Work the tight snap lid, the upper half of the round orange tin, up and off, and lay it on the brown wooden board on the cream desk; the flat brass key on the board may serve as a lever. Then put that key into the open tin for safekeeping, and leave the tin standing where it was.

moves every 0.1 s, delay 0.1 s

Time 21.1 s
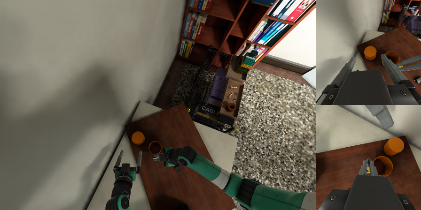C569 R496704254445583499496499600007e576630222 L467684259501569572600500498080e493630161

R495492535499509507500
R498497522500505504500
R499499511500503502500
hold
hold
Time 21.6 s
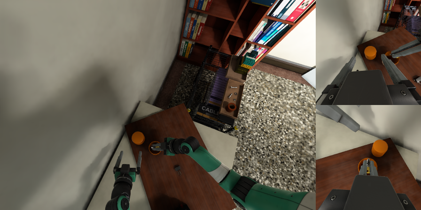C569 R494701266438578504506500600007e573631224 L467684259501569572600500499080e493630160

hold
R500508500500500496500
R500516500500500492500
R500524500499500487500
R500529500499500485500
R500532500499500483500
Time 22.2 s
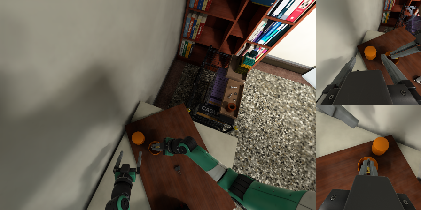C569 R494705266443582504506500600007e571631226 L467684259501569572600500499080e493630160

R500532500499500482500
R499530500499500481500
R500527500499500481500
R500525500499500482500
R500524500499500483500
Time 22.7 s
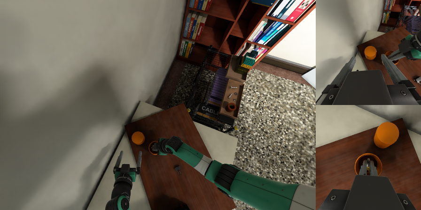C569 R494718266465594502507500600007e559629234 L467684259501569572600500499080e493630160

R500525501499500486500
R500523500499500489500
R501516500
R502508499500500497515
R502503499500500499506
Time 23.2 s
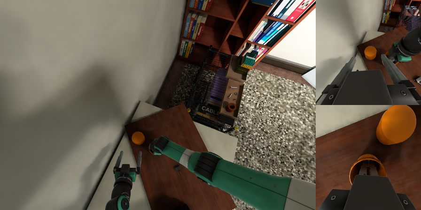C569 R494727266482598501507500600007e541623244 L467684259501569572600500499080e493630160

hold
hold
hold
hold
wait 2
R500492500500500502500
